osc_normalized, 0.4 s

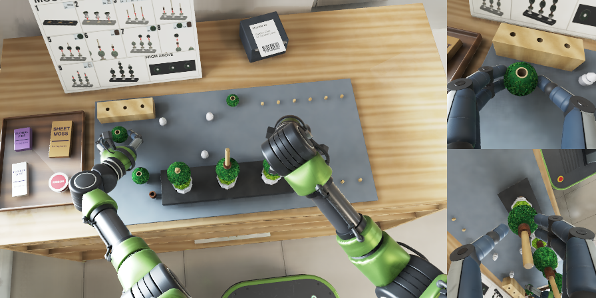R 502 32 194, -4 0 -100, -93 38 4, 36, tips 0 -28 146, 12 26 147, -12 26 147. L 658 444 50, 79 11 -60, 14 -99 0, 39, tips 0 29 145, 12 -28 147, -12 -28 147. Camera 230 193 1082, 33 -3 -94, -11 -99 -1

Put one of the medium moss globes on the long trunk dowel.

[-0.011, -0.137, 0.067, 0.042, -0.028, 0.023, 0.13, 0.000, -0.062, 0.000, 0.000, 0.064, 0.001, 0.000, 0.061, 0.001, -0.161, -0.260, 0.358, -0.003, -0.004, -0.113, 0.61, 0.000, 0.000, 0.000, 0.000, 0.000, 0.000, 0.000, 0.000, 0.000]
